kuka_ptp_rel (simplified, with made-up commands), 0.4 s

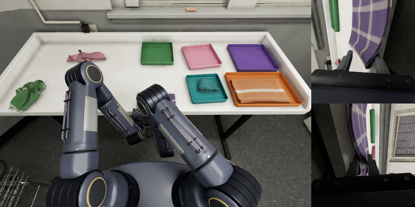R joints -39 94 -16 116 -142 95 101, 468 -51 13, 99 1 -17, 17 0 99, 20. L joints 0 73 10 125 -164 84 62, 482 94 26, 88 0 -47, -47 0 -88, 50. Torso joints 598. Base. Head 0 56. Camera 44 1 749, 56 0 -83, 0 -100 0

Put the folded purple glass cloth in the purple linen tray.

R: PTP_REL {A1 0.07, A2 0.40, A3 0.36, A4 -0.26, A5 0.36, A6 -0.08, A7 -0.15}
R: GRIP(13.0)
L: PTP_REL {A1 -0.15, A2 0.92, A3 -0.51, A4 -0.02, A5 -0.33, A6 0.68, A7 0.64}
L: GRIP(39.3)
